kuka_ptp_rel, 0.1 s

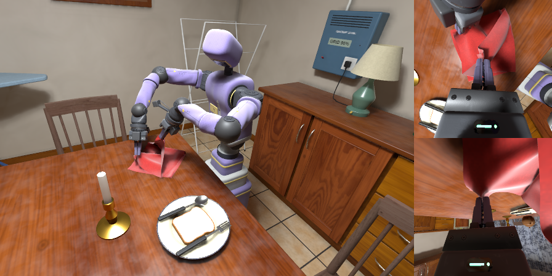R joints 109 23 -128 81 -62 31 -19, 473 -31 57, 23 41 -88, -88 48 -1, 2. L joints 96 40 -88 122 72 -65 17, 371 8 138, 32 -40 -86, -91 -39 -15, 2. Torso joints 273. Camera 623 753 596, -46 -73 -51, -86 50 6

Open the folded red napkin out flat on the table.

R: PTP_REL {A1 2.28, A2 3.32, A3 0.59, A4 3.04, A5 0.25, A6 0.53, A7 -0.08}
R: GRIP(0.0)
L: PTP_REL {A1 0.69, A2 2.15, A3 0.38, A4 1.13, A5 -0.92, A6 0.68, A7 -3.27}
L: GRIP(0.0)
